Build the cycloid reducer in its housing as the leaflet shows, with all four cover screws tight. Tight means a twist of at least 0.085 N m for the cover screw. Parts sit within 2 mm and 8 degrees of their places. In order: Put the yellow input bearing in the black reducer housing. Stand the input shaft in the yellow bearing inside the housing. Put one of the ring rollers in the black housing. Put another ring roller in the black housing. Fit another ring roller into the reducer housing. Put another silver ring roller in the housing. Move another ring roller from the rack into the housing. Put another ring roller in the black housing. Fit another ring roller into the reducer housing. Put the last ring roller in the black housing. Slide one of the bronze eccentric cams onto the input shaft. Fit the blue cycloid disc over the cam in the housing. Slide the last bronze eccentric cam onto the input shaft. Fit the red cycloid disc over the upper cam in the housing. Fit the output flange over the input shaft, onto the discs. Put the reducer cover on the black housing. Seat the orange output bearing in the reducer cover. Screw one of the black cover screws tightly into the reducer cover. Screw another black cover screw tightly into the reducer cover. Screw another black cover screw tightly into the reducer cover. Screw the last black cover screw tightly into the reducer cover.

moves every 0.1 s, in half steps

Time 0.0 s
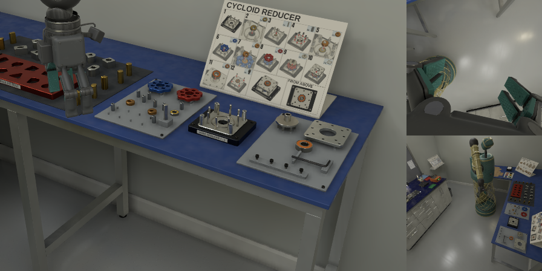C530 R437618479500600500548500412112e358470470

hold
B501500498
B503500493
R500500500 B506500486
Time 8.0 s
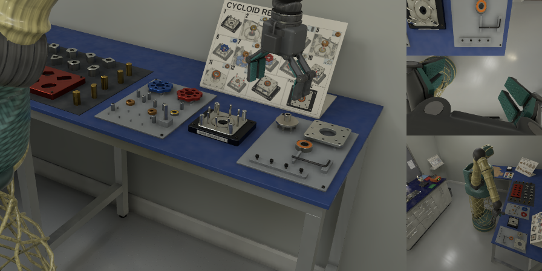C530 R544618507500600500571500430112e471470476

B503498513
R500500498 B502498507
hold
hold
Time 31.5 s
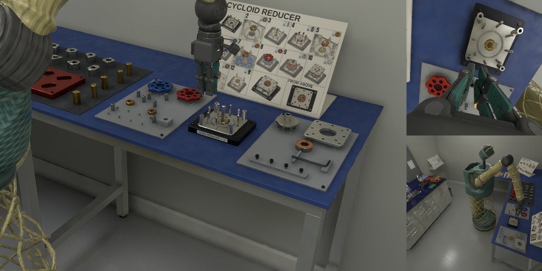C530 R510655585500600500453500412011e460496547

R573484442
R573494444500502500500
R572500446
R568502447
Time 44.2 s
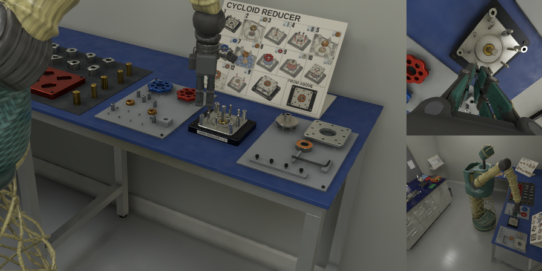C530 R507662579500600500494500400011e478497535

R502524501
R502532501
R502530501
R502520501
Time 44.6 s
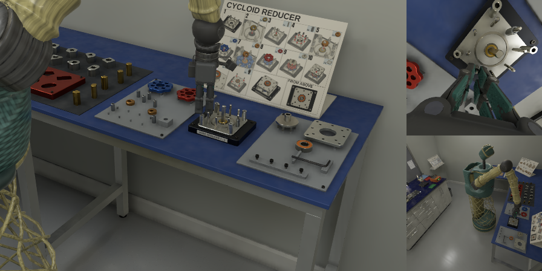C530 R507669579500600499494499400011e479501539

R502512501500500500514
R502506501500500500507
hold
hold
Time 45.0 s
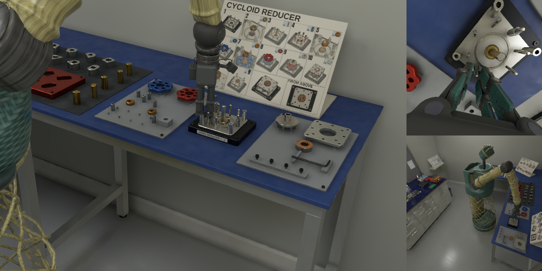C530 R508670579500600499494499400018e480502540

hold
hold
hold
R500478500
R498458500500500500506
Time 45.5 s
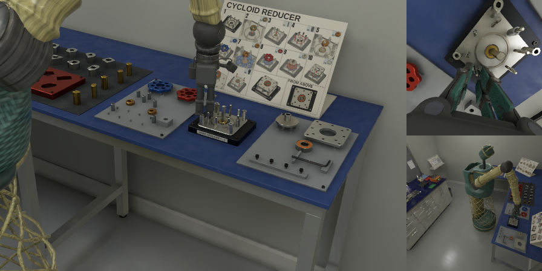C530 R508668579500600499494499400018e480501539

R492454502
R481464508
R467478524500500500500
R449494536
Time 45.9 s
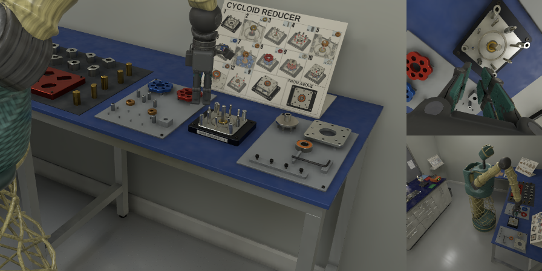C530 R503660582500600500494500400024e474495537

R434506544
R427514548
R425518550
R425520550
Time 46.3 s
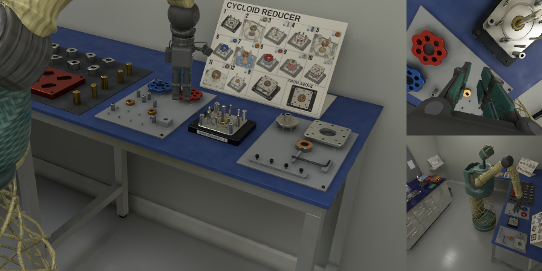C530 R488663592500600499494499400024e463497547

R428518545
R435518540
R453522529
R472526519
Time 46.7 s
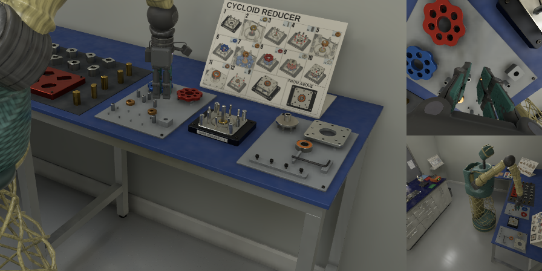C530 R474667600500600499494499400024e453501555

R490516511
R499504502
hold
hold
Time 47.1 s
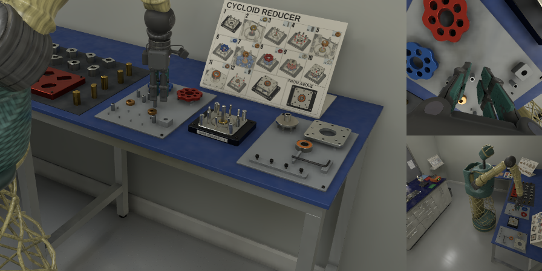C530 R473670602500600499494499400024e453502557

R502510501
R502520501
R502520500
R502514500
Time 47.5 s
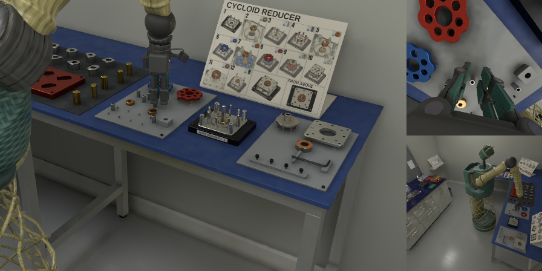C530 R473673602500600499494499400024e454505559

R500508500
R500506500
hold
hold
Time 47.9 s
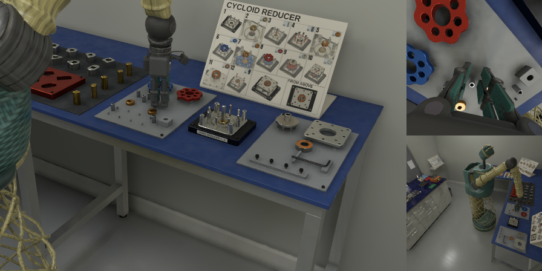C530 R474674602500600499494499400024e454506559

R498500500500500500476
hold
hold
hold
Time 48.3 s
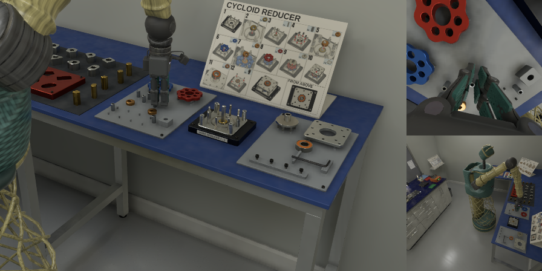C530 R473674602500600499494499400011e454506559

hold
hold
R500478500
R500456500
R500446498
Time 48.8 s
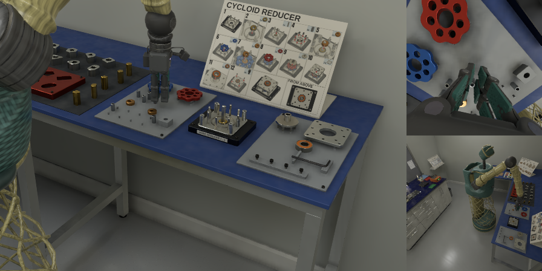C530 R474670602500600500494500400011e453502557

R500448498e495464468
R500468502
R500490502
hold
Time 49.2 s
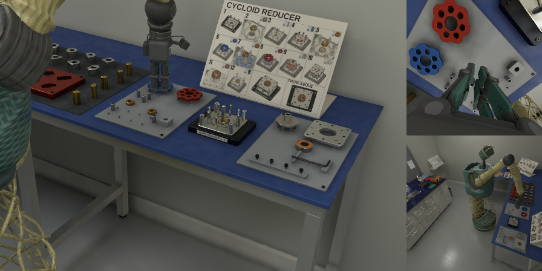C530 R474663602500600499494499400011e452498553

hold
R524494490500492500500
R551490482500486500500
R576486474500486500500
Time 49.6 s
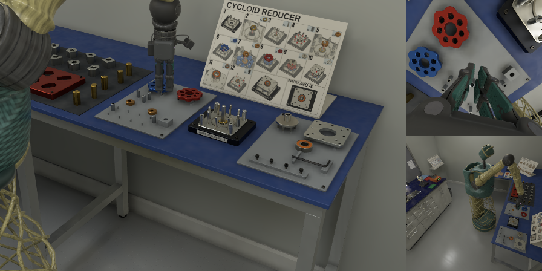C530 R479661600500600499499499400011e456497550

R592482470500486500500
R598480469500486500500
R599480469500486498500
R599482469500486498500
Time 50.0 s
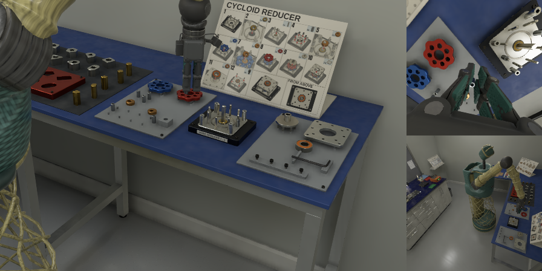C530 R500657594500600500510500401011e471496540

R597482467500486500500e567504445
R598482469500486500500e567506443
R594484472500484498500e559510452
R577496478500484498500e549514464
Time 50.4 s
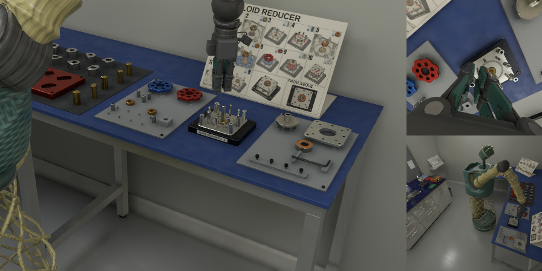C530 R521654587499600500522500402011e486497528

R558512483500486498500e542520478
R533528490500492498500e528524498
R514534497500496500500e517524510
R502524500
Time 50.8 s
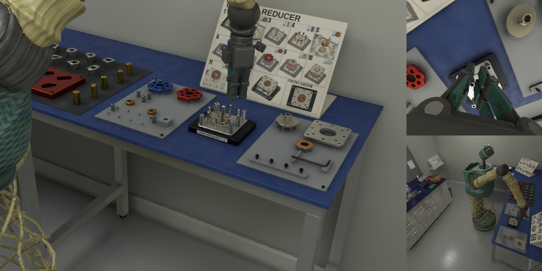C530 R530659584500600499529500404011e493503526

hold
hold
hold
R500502500
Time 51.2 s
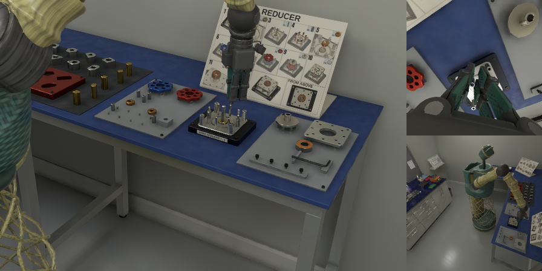C530 R530660584500600500529500404011e493503527

R498504500
R496508501
R496510501
hold
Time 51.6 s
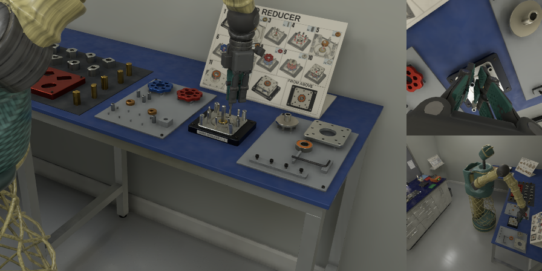C530 R530661585500600499529500404011e493504528

hold
hold
hold
R498514499
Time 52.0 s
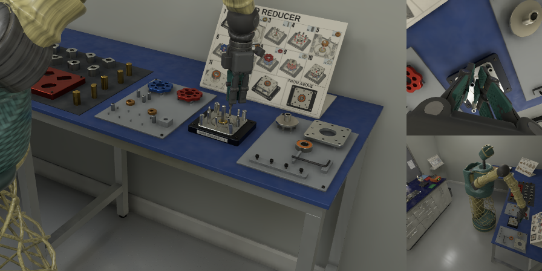C530 R530662585500600500529500404011e493504528

R498528499
R498534500
R496532501
R496522501
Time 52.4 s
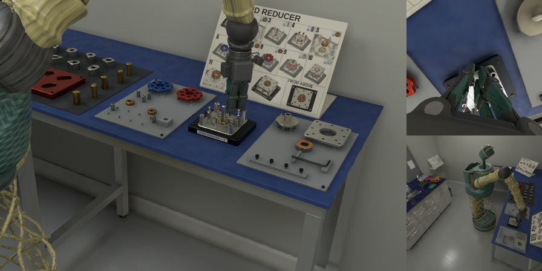C530 R530669585500600499529499404011e495508531

R496512501500500500515
R496506499500500500507
hold
hold
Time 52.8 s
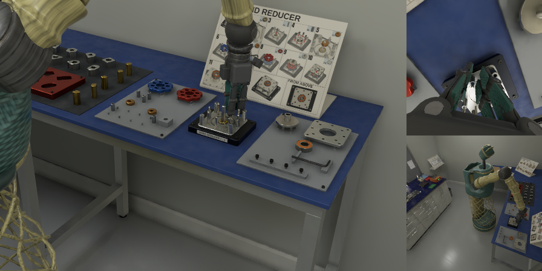C530 R529670584500600499529499404018e495510532

hold
hold
hold
R500474502
R499450502
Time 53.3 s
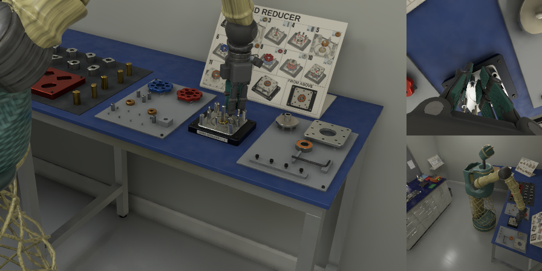C530 R529668585500600499529499404018e495508531

R494438501
R488446501500498500506
R471462509500496500500
R448482516500496500500
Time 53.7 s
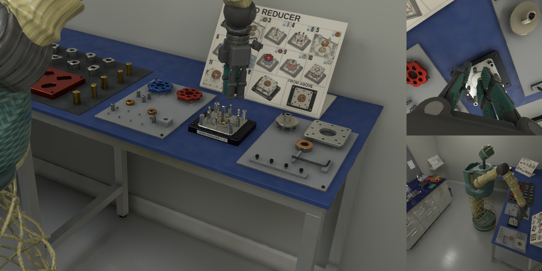C530 R526657585500600500530500405024e490500527

R426498527500494500500e465486525
R411510533500494500500e461494536
R405516532500494500500
R402516531500494500500
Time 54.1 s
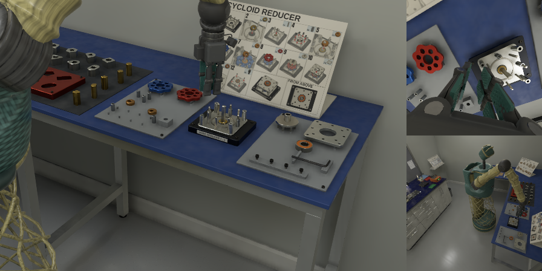C530 R508658592500600500534500406024e480498535

R403514533500494500500
R401512533
R403512533500496502500
R408512528500494502500
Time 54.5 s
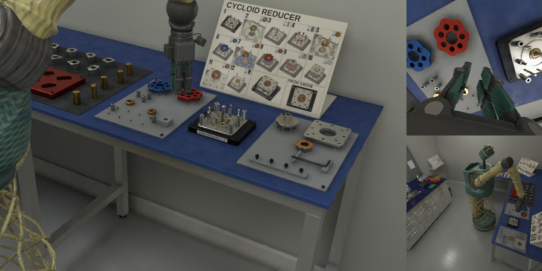C530 R487661599501600500538499407024e467498545

R408514528500494502500
R408516528500494500500
R412518527500494500500e452510534
R420518525500494502500e462512529
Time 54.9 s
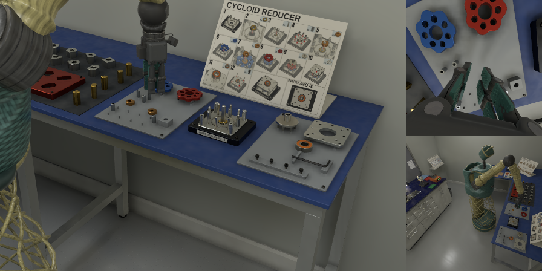C530 R467665605501600499542499409024e454499553

R441522520500494502500e471516527
R464526512
R481518506500498502500
hold
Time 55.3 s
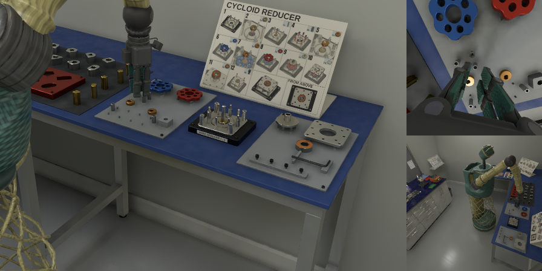C530 R457669608500600499544499410024e449503558

hold
hold
R500510502500498500500
R501522506
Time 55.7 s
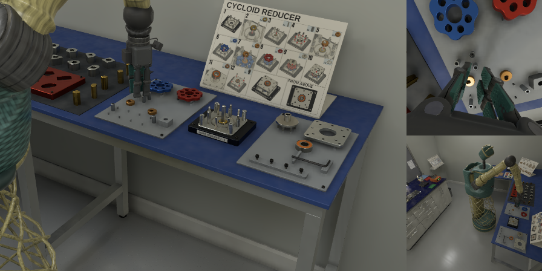C530 R457670608500600500545500411024e450503559

R501522504
R500514500
R500508498
Re504504501
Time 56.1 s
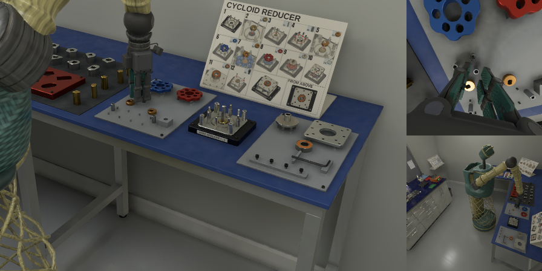C530 R457674608500600500545500411024e450506561

R500502500
hold
hold
R500500500500500500476
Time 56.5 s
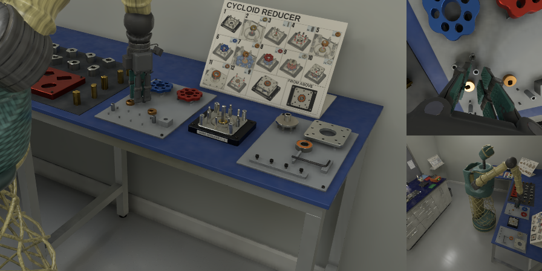C530 R458674608500600500545500411024e451506561

hold
hold
hold
hold
hold
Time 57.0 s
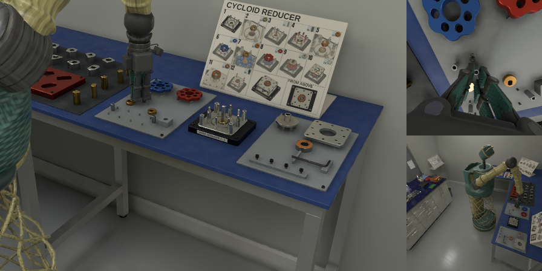C530 R458674608500600500545500411011e451506561

hold
hold
R498480500
R496458501
R498446500
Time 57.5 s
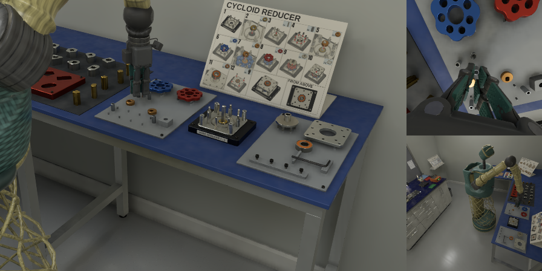C530 R457668608500600500545500411011e450503558

R500450500e501466469
R502470500500500500500e503480479
R502492500e503494493
hold
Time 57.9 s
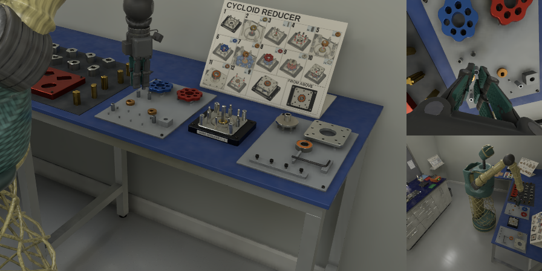C530 R458663608500600500545500411011e450498554

hold
R517496484
R537492467
R555492452
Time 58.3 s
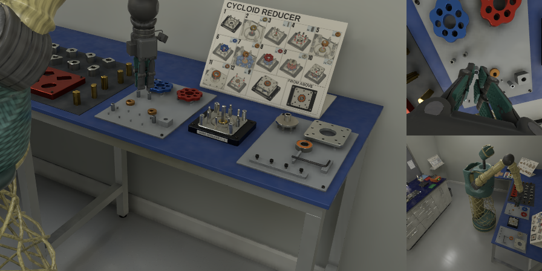C530 R463662604500600500546500411011e453497552

R567492443
R574490438
R575490435
R575492435e554488450
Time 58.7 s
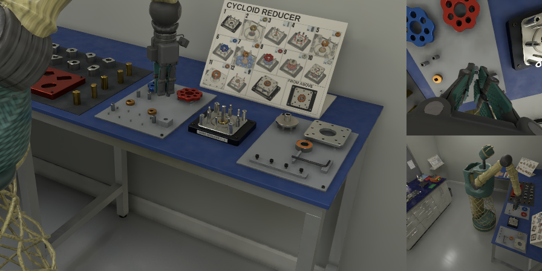C530 R479660590499600500545501411011e465494542

R575492435e554490449
R575490435e549490447
R575488433e547488444
R571488434e542490443
